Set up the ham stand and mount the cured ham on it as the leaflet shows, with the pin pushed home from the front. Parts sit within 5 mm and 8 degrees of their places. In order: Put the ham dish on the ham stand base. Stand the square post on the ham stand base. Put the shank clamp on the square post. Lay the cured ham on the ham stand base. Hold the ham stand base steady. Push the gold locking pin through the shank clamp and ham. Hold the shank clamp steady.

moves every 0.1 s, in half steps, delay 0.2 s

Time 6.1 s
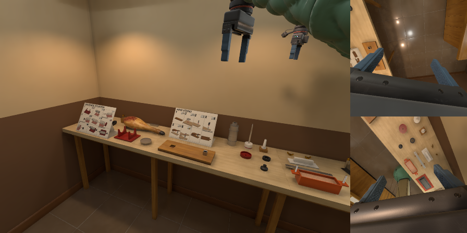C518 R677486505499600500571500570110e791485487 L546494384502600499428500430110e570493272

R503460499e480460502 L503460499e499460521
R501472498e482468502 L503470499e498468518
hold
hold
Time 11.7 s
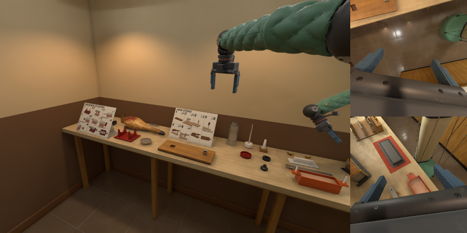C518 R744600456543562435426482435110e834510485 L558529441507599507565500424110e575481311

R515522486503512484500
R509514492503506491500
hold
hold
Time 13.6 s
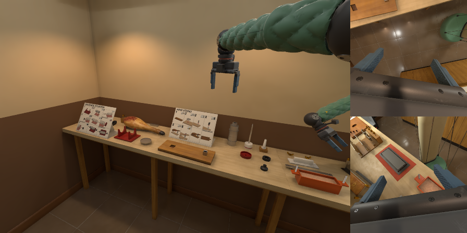C518 R748608452545557431416500446110e834515485 L558528441507599507565501424110e575480311

B507505498
B508505498
B509506497
B511507497
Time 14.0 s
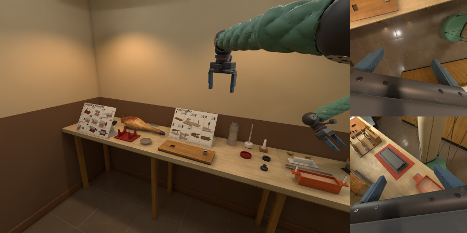C518 R745609453545557431416500446110e832515486 L555528443508599507564500423110e572480312

B512508497
B513509497
B514509496
B515510496
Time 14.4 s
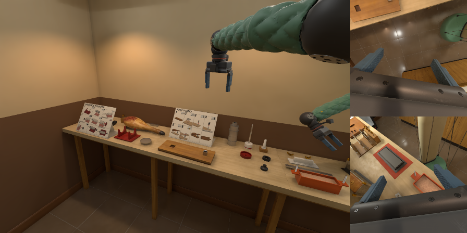C518 R741608454544557431415500447110e829515486 L551528446508599507564501423110e567480315

B516511496
B517511495
B518511495
L501496496 B519512495
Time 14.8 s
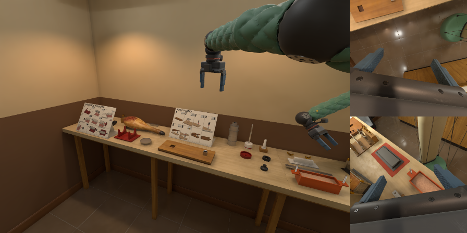C518 R735608456543557430415500448110e823515487 L545528450508599507563500422110e559480319

B520513495
B521514495
B521514494
B523515494
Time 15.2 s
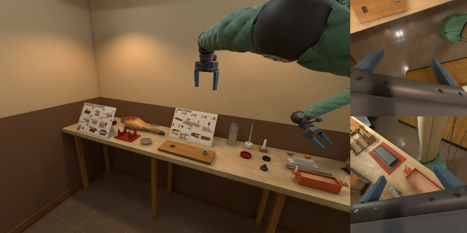C518 R728609458542557429414500449110e817515488 L538528456508599507561500421110e550480324

B524515494
B525516493
B525516493
B525516493
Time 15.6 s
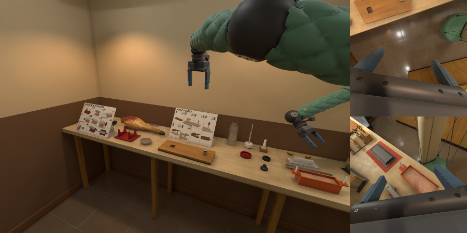C518 R720608461541557429413500451110e809515489 L529528462508599507560501420110e540480330

L502496494 B527518493
B528518493
B527518493
B528518493
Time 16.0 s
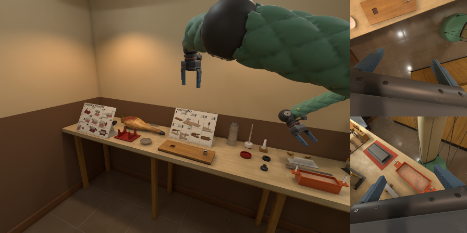C518 R710609465539557428412500452110e800515491 L520528470508599506558501419110e528480337

B530519492
B530519492
B529519492
B529519492
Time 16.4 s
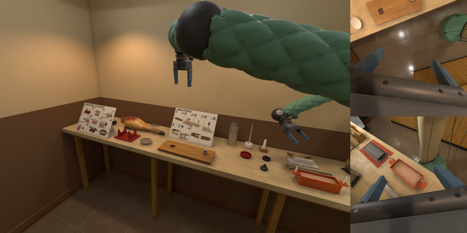C518 R699608469538557427411500454110e790515493 L509528478508599506557501417110e514480346

B531520491
B532521491
B531521492
B531520492
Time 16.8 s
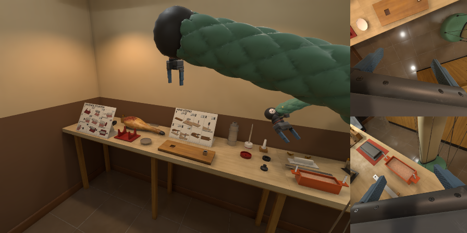C518 R689608474536557426410500457110e780515496 L499528488508599506554501416110e501480355

B532520492
B532521492
B532521491
B533521491
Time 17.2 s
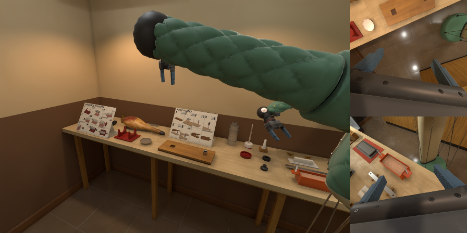C518 R677608479534557425409500459110e769515499 L488528497509599506552500415110e486480365

B532521491
B531520492
B532521492
B532520492
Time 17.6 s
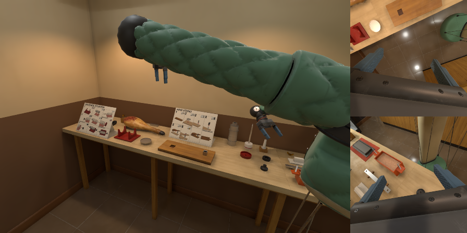C518 R666609485532557424408500461110e759515502 L477528508509599505550500413110e472480375

B531520491
B532521491
B531520491
B531520492
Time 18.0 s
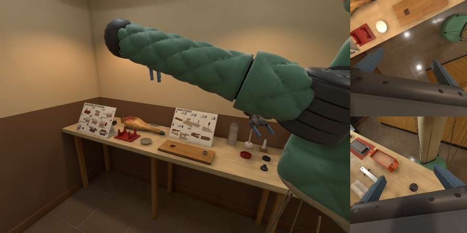C518 R655608491530557424407500463110e748515505 L467528518509599505548500412110e459480386

B531520492
B530519492
B529519492
B529519492
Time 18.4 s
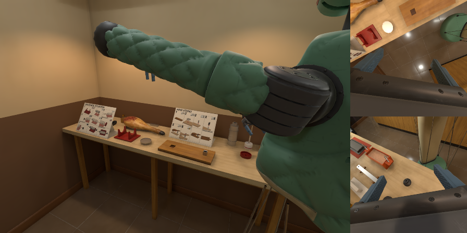C518 R644608497528557423406500466110e737515509 L457528529509599505546500411110e445480397

B529519492
B528518493
B529519493
B528518493
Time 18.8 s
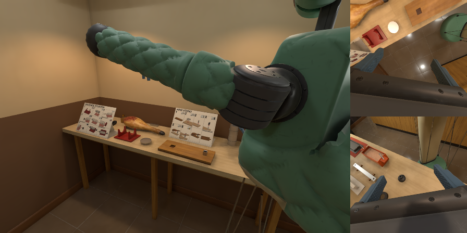C518 R635609502526557422405500468110e728515512 L448528539509599505544500410110e433480407

B526517493
B526517493
B526517493
B524516493
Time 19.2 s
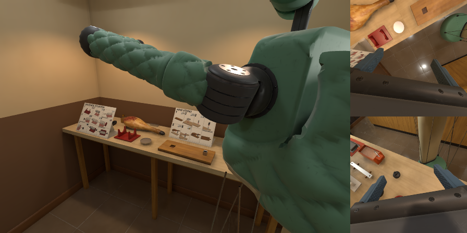C518 R625609508525557422405500470110e719515516 L439528549509599505542500409110e422480417

B523515494
B523514494
B522514494
B521514494
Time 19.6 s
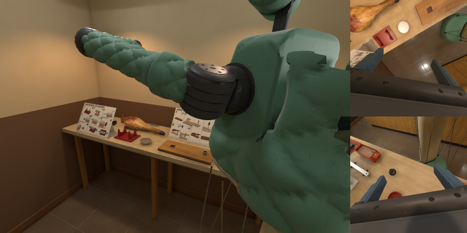C518 R617608513523557421404500472110e711515519 L432528557509599505540500408110e412480426

B520513495
B519512495
B518512495
B517511495
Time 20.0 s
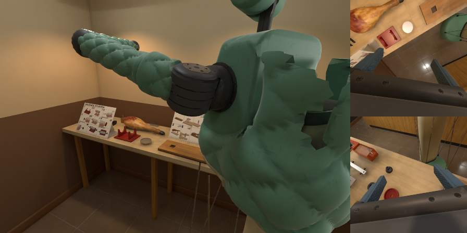C518 R610609518522557421404500473110e704515522 L426528565509599504539500408110e404480435

B516510496
B514510496
B514509496
B513508496
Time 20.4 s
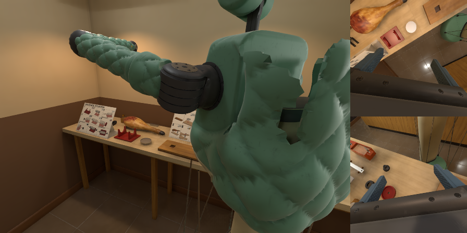C518 R605609521521557421403500475110e699515525 L421528571509599504537500407110e397480441

B511508497
B511507498
B510506498
B508506498
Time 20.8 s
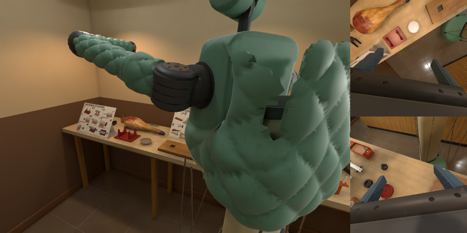C518 R601609524520557420403500476110e695515527 L418528576509599504536500407110e392480446

B507505498
B506504498
B505503498
B504502499
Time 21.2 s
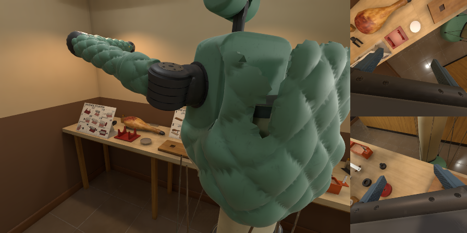C518 R598608526520557420403500476110e692515528 L415528579509599504536500407110e389480450

hold
B501501500
hold
B502502499
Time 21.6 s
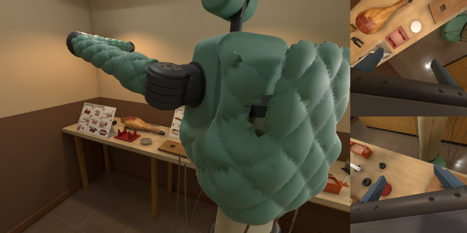C518 R598609527519557420403500476110e691515529 L415528580509599504536500407110e387480451

B503504499
B504506498
B506508498
B508511497
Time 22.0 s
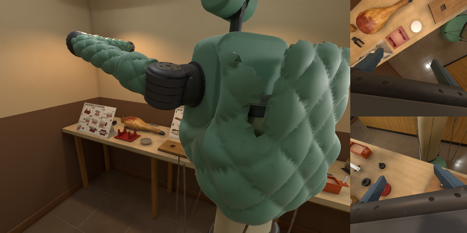C518 R597608527519557420403500477110e689515529 L414528580509599504535501406110e386480452

B510513496
B511515496
B512517496
B514519495
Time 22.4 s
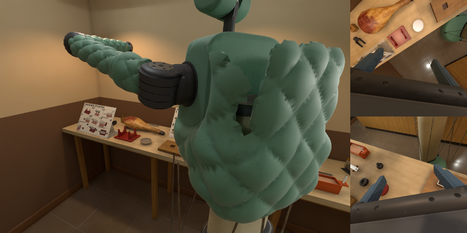C518 R592608528518557420403500478110e685515529 L410528583510599504534500406110e381480455

B516520494
B517522494
B518524494
B520526494
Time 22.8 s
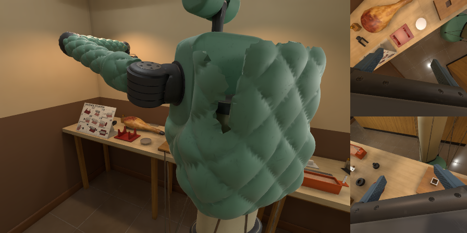C518 R584608529517557420402500479110e678515529 L403528587509599504533501406110e373480459

B521527493
B522529492
B523531492
B524532492
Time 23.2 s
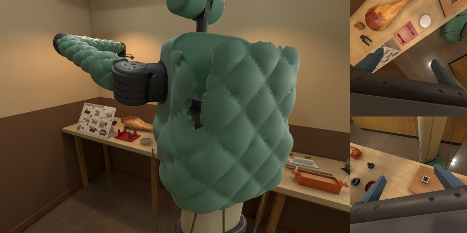C518 R573608532516557419402500481110e667515530 L393528594510599504531500405110e361480466

B526534491
B526534491
B528536490
B528537490
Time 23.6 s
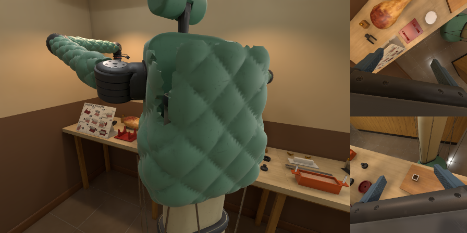C518 R560608535514557419401500484110e655515531 L382528601510599503529501404110e347480474

B529538490
B529538490
B530540489
B530540489
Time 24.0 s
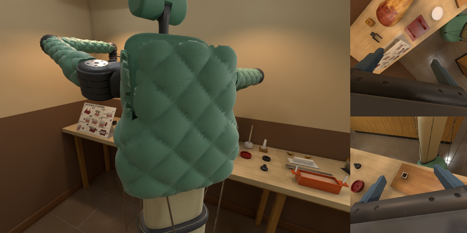C518 R545609539511557419401500487110e640515532 L369528611510599503526500403110e331480484

B531541489
B532541489
B532542489
B532542489
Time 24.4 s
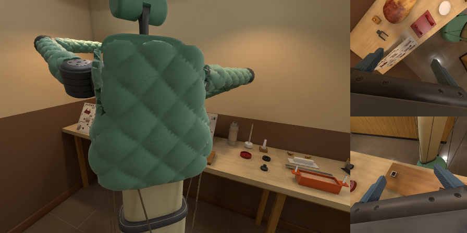C518 R530608544509557418401500490110e624515534 L356528621510599503523500403110e313480496

B532541489
B532542489
B531541489
B532541489
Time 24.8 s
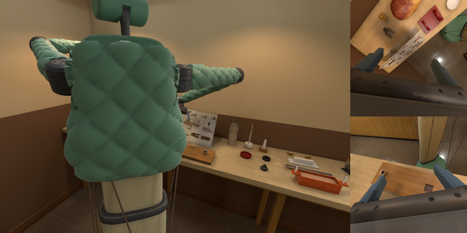C518 R513608550506557418400500493110e607515537 L342528633510599502519500402110e295480509

B532542489
B531541489
B531540489
B530539490
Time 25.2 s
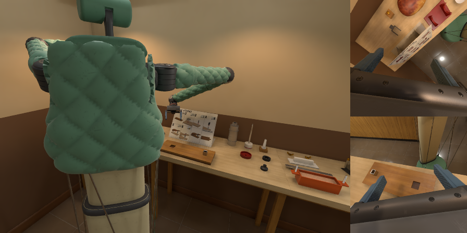C518 R497609556503557418400500496110e591515539 L329528644510599502516500401110e278480522

B529539490
B528537490
B529537490
B527536490
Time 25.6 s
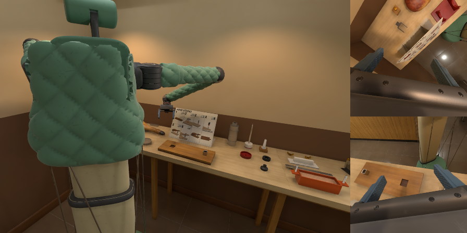C518 R482609563501557418400500499110e575515543 L316528656510599502513500401110e262480536

B526535491
B525533492
B525532492
B524531491
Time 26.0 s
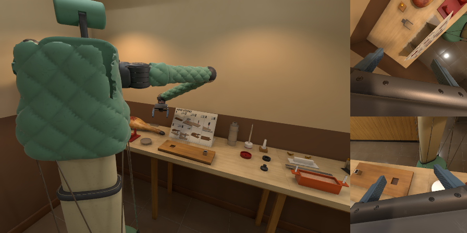C518 R469609569498557418400500502110e561515546 L305528667510599501511500401110e248480548

B522529492
B520527493
B520526493
B518524493
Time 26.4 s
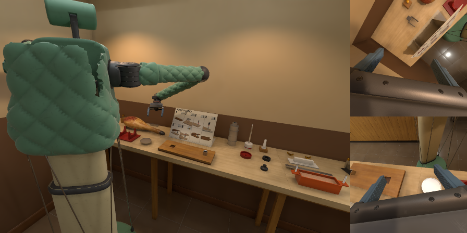C518 R457609574496557418400500504110e549515550 L297528676510599501508500400110e236480559

B517523494
B516521495
B514518495
B512516495
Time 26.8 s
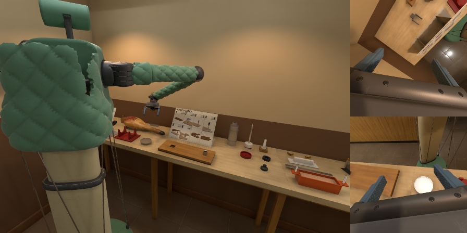C518 R449608579495557418400500506110e539515553 L290528684510599501506500400110e226480568

B511515496
B510513497
B508511497
B506508497
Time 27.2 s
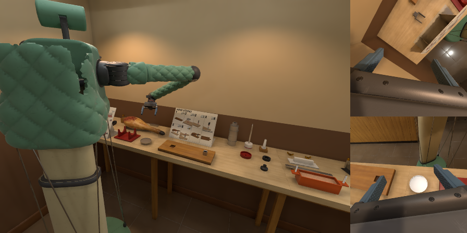C518 R443609582494557418400500508110e533515555 L286528689510599501505500400110e220480574

B505506498
B504505499
hold
hold
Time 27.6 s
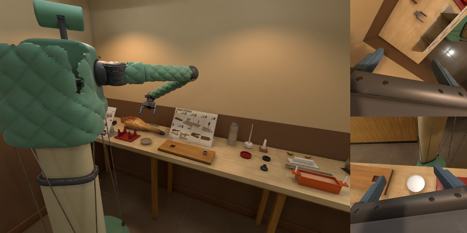C518 R440608583493557418400500508110e529515556 L283528691510599501504500400110e217480578

hold
R498522493
R495548490
R493572489
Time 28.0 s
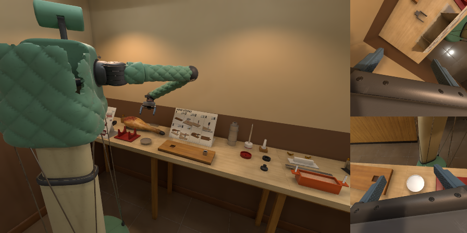C518 R440609583493557418400500508110e529515556 L283528691510599501504500400110e216480578

R493584489e467530548
R493592489
R493592489
R494594485
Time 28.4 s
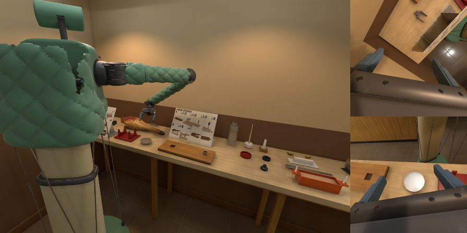C518 R439625581493557418400500508110e525520561 L283528692510599501504500400110e216480578

R496588486502498501500 L498496493
R496578488
R492556491e476550519
R494530494e487538508
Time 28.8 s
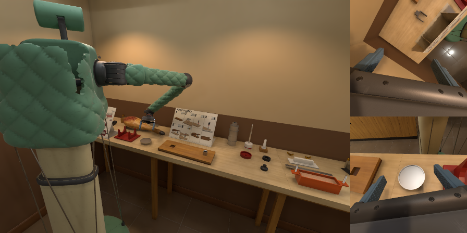C518 R438645579494556418400500507110e520529568 L283528691510599501504500400110e216480578

hold
hold
hold
R504520482
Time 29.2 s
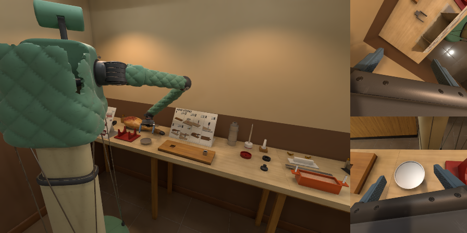C518 R437651579494557418400500507110e518535569 L283528692510599501504500400110e216480578

R507542468501500498500
R505554461
R499550466
R496542469
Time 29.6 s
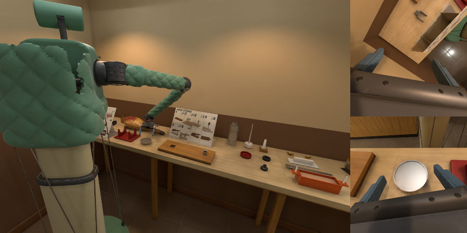C518 R438657575494557418400501507110e518537568 L283528691510599501504500400110e216480578

R494532475
R497516484
R498504493
hold
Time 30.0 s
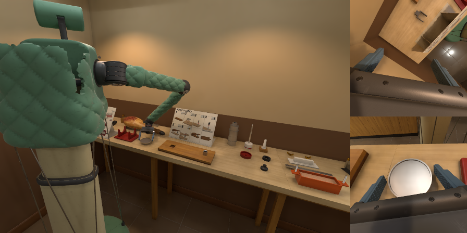C518 R438666569494557418400501507110e516542569 L283528692510599501504500400110e216480578

R498496499500502500474
hold
hold
hold
hold
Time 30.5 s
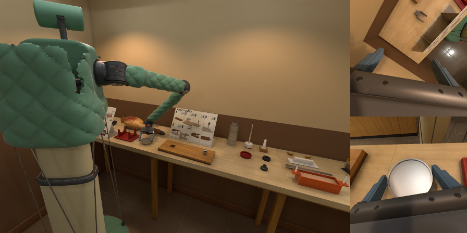C518 R438666569494557418400501508098e517543569 L283528691510599501504500400110e216480578

hold
R504474501500498500500e504504493
R516452501502494501500e518494479
R545442479502488501500e531480464
R572444455501480503500e540470452
R592454440501476503500e545466441
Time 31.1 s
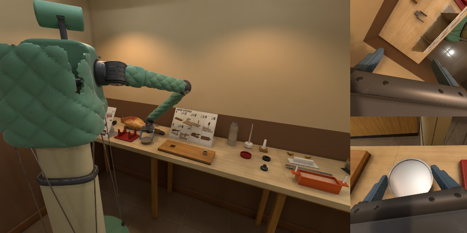C518 R439662570495557418400500506098e519542565 L283528692510599501504500400110e216480578

R598464441499476502500e541470442
R601474446499476502500e540484433
R607476454499474502500e538492426
R610484457497474501500
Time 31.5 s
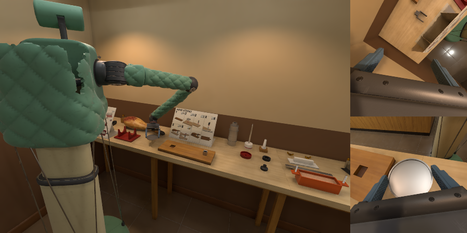C518 R458653559507559419400498491098e530534551 L283528691510599501504501400110e216480578

R608492461497476501500
R609502465499478497500
R605512470500482494500
R580524476500486494500
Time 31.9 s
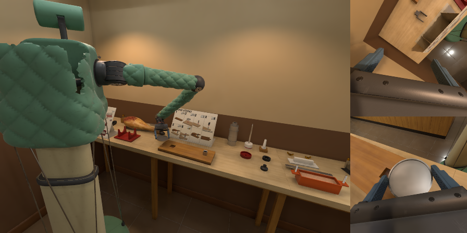C518 R481651551520559422404497473098e539530533 L283528691510599501504500400110e216480578

R551530486500490494500
R523522493
hold
R499500497
